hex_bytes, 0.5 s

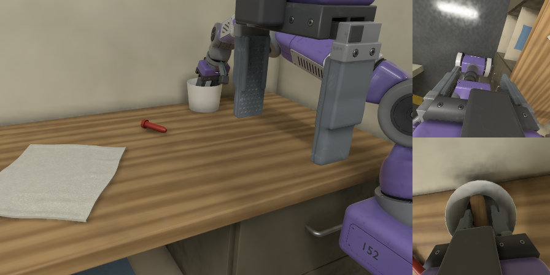R 7 330 1152, -23 88 41, 87 0 50, 44. L 68 101 273, 0 100 0, -47 0 88, 94. Camera 387, 1 40 92, 100 -3 0

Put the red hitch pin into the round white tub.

8648177228177F480D87C800800800800800800000
